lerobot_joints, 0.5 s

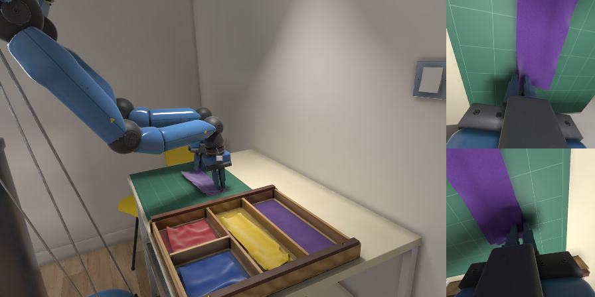R joints -17 26 63 -1 -87 -69, 579 -65 815, 5 0 -100, 100 -7 5, 13. L joints -9 31 55 1 -96 -85, 570 138 819, -17 1 -99, -98 6 17, 13. Torso joints 724. Base. Camera 195 -1021 1286, 37 88 -31, 91 -41 -7
{"right_j1.pos": -17.1, "right_j2.pos": 26.1, "right_j3.pos": 63.5, "right_j4.pos": -0.6, "right_j5.pos": -86.8, "right_j6.pos": -68.9, "right_grip.pos": 14, "left_j1.pos": -8.6, "left_j2.pos": 31.3, "left_j3.pos": 54.9, "left_j4.pos": 1.0, "left_j5.pos": -96.0, "left_j6.pos": -85.0, "left_grip.pos": 14, "t1.pos": 723.6, "forward.pos": 0.0, "left.pos": 0.0, "turn_left.pos": 0.0}

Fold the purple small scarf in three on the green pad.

{"right_j1.pos": -16.7, "right_j2.pos": 27.9, "right_j3.pos": 60.6, "right_j4.pos": -0.6, "right_j5.pos": -85.7, "right_j6.pos": -69.2, "right_grip.pos": 14, "left_j1.pos": -8.5, "left_j2.pos": 33.3, "left_j3.pos": 51.6, "left_j4.pos": 0.9, "left_j5.pos": -94.7, "left_j6.pos": -85.2, "left_grip.pos": 14, "t1.pos": 723.6, "forward.pos": 0.0, "left.pos": 0.0, "turn_left.pos": 0.0}
